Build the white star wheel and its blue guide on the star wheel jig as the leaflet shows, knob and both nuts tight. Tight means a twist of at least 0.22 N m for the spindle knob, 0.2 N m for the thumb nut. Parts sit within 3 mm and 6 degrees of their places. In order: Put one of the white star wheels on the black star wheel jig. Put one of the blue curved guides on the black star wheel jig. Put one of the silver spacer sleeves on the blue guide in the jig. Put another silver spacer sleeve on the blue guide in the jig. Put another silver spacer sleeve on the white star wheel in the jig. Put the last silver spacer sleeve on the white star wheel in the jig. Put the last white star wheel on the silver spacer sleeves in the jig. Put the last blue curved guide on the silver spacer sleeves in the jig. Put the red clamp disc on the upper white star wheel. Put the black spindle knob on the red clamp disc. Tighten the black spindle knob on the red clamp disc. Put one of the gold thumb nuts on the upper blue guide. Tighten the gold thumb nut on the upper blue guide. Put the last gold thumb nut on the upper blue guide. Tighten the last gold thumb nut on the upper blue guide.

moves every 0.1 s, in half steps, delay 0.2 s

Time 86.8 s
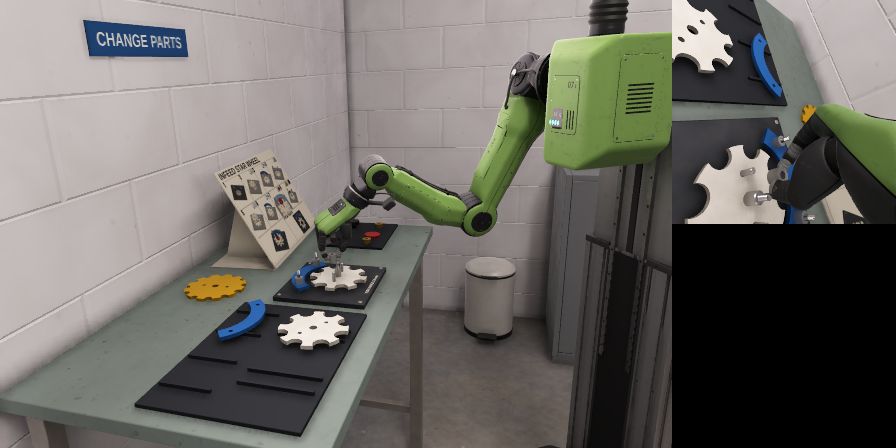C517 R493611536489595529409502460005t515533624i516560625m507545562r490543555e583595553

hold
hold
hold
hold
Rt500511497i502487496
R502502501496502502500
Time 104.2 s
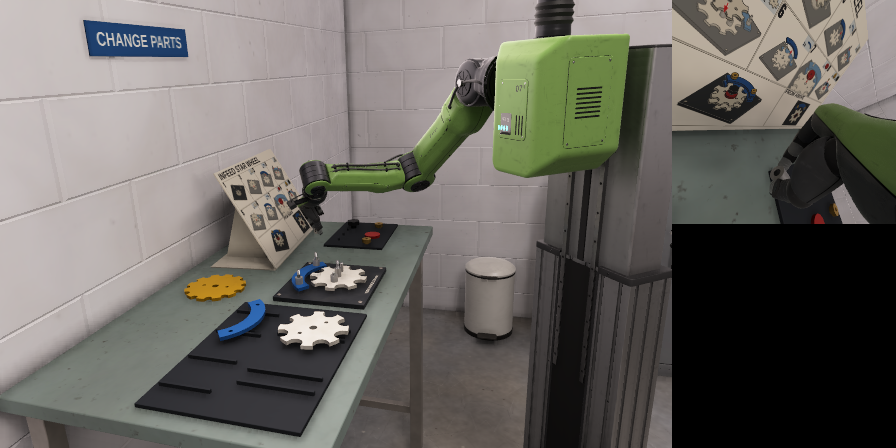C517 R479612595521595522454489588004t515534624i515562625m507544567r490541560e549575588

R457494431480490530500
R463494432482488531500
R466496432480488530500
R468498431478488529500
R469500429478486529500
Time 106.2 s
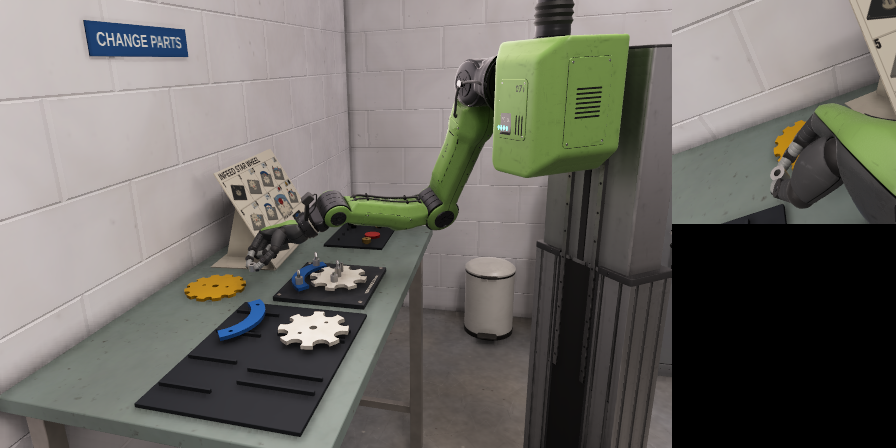C517 R449610525447559440425500566003t514535624i516561625m507545563r490543556e561593566

R501500494496498502500t501504499i500495499m500500501r500500501
Rm500499502r500499502
Rt501505499
Rm500500502
B492500498
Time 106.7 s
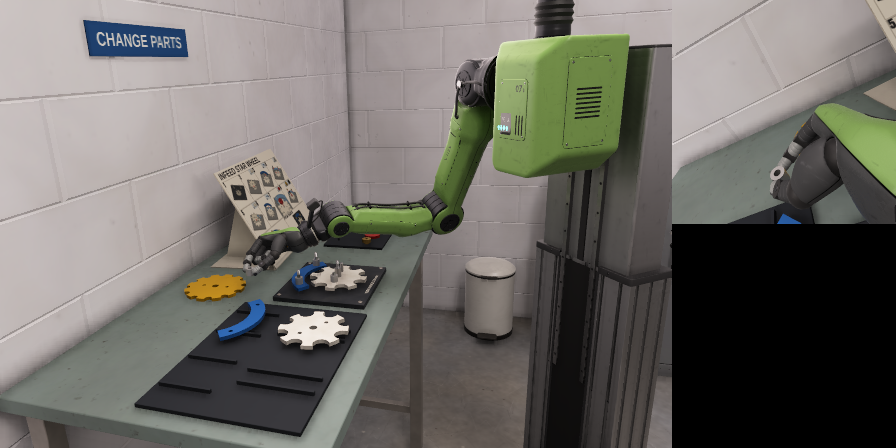C517 R449610519445550433423500563004t514534624i515562625m507545564r490543557e563595563

B479500494
B465500490
R510494503499500502500 B453501487
B443501484
B439501484
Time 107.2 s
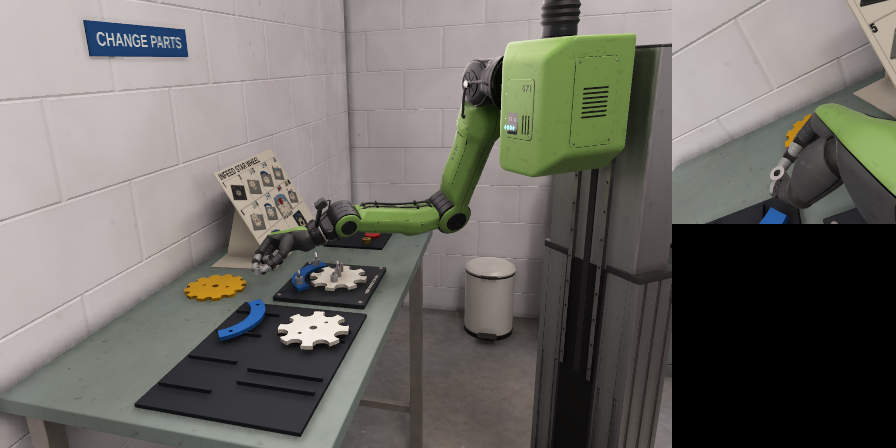C517 R456611524445550434423500564004t515534624i515562625m507545566r490542558e571595566

B439501484
B443501485
B450501487
B461500490
B475500494
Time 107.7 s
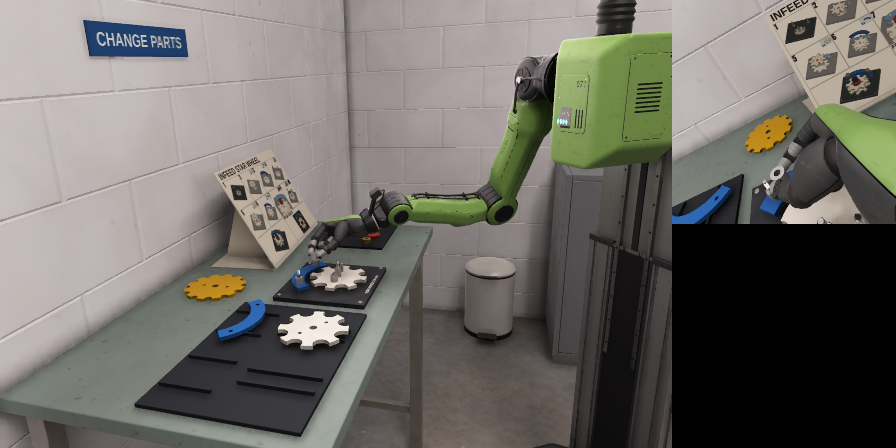C517 R488610543440550437427500569004t515534624i515562625m507545566r490542558e604595578

B490500497
B499500495
B501500492
B501500493
hold
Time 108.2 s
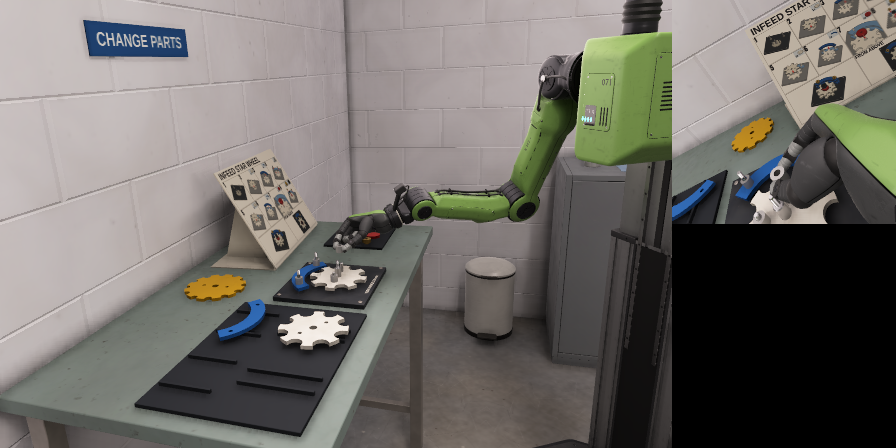C517 R499610549439550438429500570004t515534624i515562625m507545566r490542558e616595582

hold
hold
R499514497499500497500
R501526498499502495500
R501530498
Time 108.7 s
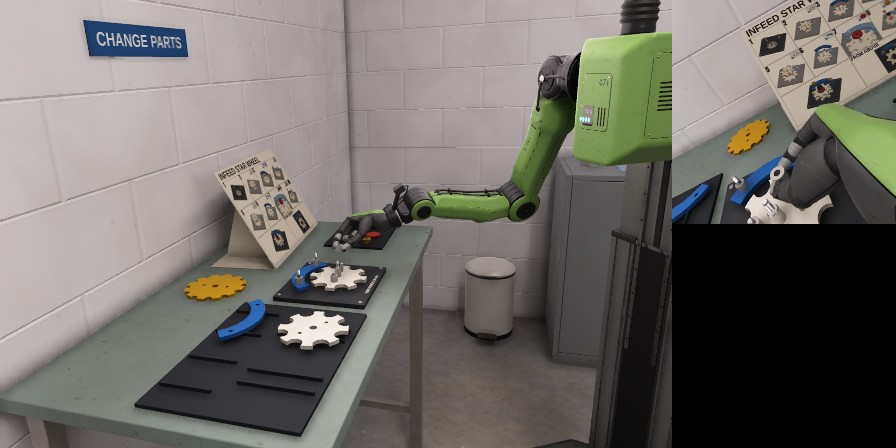C517 R499610551438550439430500571004t515534624i515562625m507545566r490542558e617595582

R499526497
R501518498500498500500
hold
hold
R500498500
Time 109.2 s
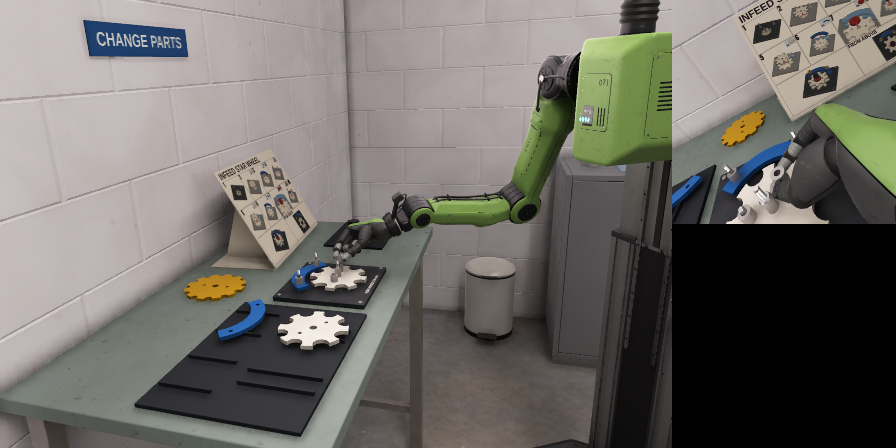C517 R499617551439551439430502571004t515534624i515562625m507545566r490542558e617596580

hold
hold
R501500503
R501504503
R502508501
R500510500
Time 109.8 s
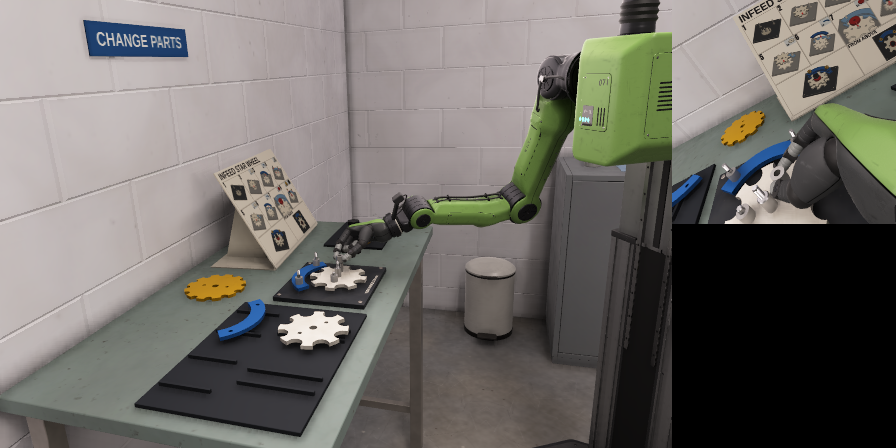C517 R500617551439551439430502571004t515534624i515562625m507545566r490542558e617595580

R500510500
R500512500501500498500
R500514500t499506499i501493498r500500501
R500512500t499504499i501494498
R500514500t499507498i501494498
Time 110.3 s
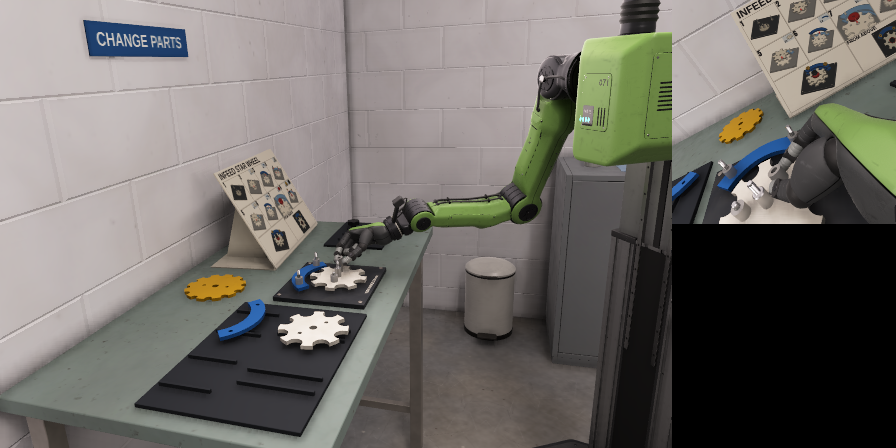C517 R500619551440551439430502571004t516534624i515561625m507545566r490542558e618596580

R500516500t499509497i501493498m500500499r500500499
R498516499500500500500t499511497i501493498m500500498r500501498
R498512499t500506498i501497499
R497510501m499500500r500500501
Rm500500501
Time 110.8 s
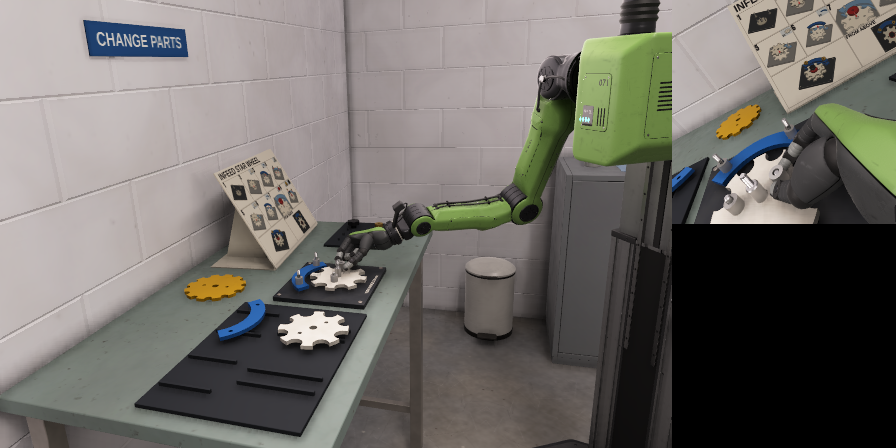C517 R500622551440551438429503571004t513533624i516560625m507545564r490543557e618596579

Ri500496499m500500502
R498500499t502508498i500495499m500500501
Rt502510498i500494499r500500499
Rt502512497i501492498m500500498
R498500499497500501500t502510498i501493498r500501498
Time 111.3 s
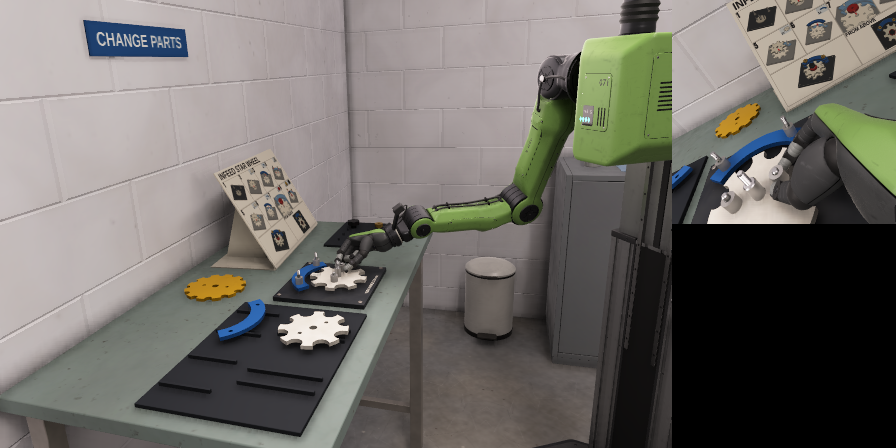C517 R500623551440551438429503571005t514533624i516560625m507544565r490542558e618596579

R498500499495502501500t502511497i501492497
Rt502512496i501491497
R498502499499500502500t502513496
R498504499i502490497m500501499
R500506500t503514496
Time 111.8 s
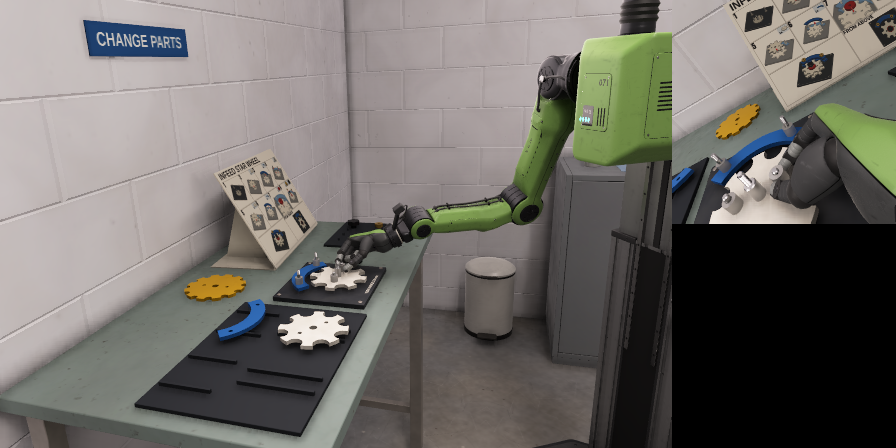C517 R500623551439549437430504571004t514533624i516560625m507544564r490543556e618596579

Rt502513496
hold
hold
R497498501
R497494501
Rt501510497i501491497
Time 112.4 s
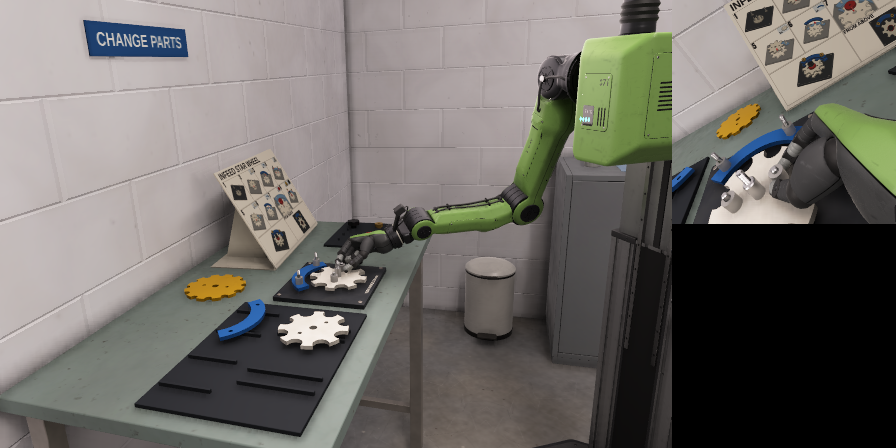C517 R500624551439549437430503571004t515534624i516560625m507545563r490543556e618596579

Rt502512497i501490497
Rt503513496
Rt503512496i501492497
R498498499t503511497
Rt502512496
